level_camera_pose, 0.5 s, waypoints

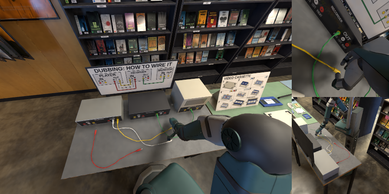R 207 732 286, 17 99 3, -18 0 98, 17, tips 17 25 107, 17 69 108, 7 44 74. Base. Head 57 51. Camera 750, 0 78 62, 100 0 0
R552683322517599503482500598017t500500500i500500500m500500500 B500500500 E500500

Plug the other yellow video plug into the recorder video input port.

R552688322517598504482499598017t500500501
